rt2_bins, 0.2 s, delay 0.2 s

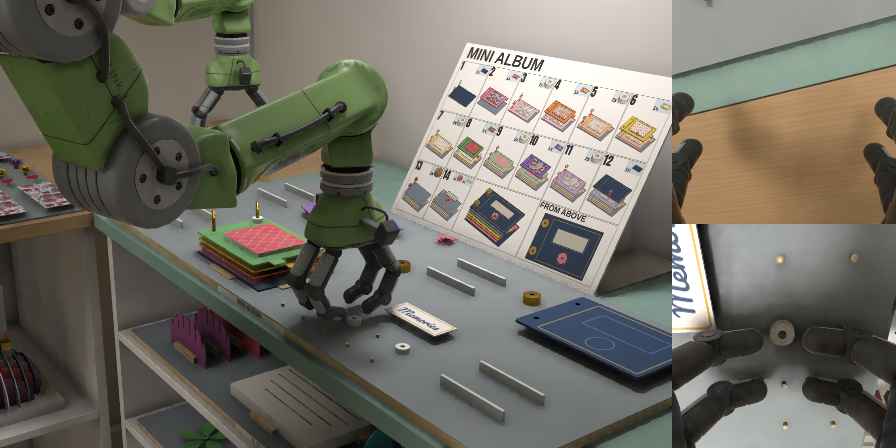R 384 -113 820, 0 0 -100, -100 1 0, 23, tips 18 -20 131, 18 19 131, -18 20 130, -18 -20 131. L 576 477 887, 0 0 -100, -96 28 0, 122, tips 18 69 147, 18 -69 146, -18 -69 147, -18 69 147. Base. Camera -225 -936 1277, 55 77 -32, 81 -58 1

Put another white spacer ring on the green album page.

0 128 128 128 128 128 128 212 128 130 128 128 126 128 128 127 128 128 129 128 128 128 128 128 128 128 9 128 128 128 128 128 128 128 128 128 128 128 128 128 128 128
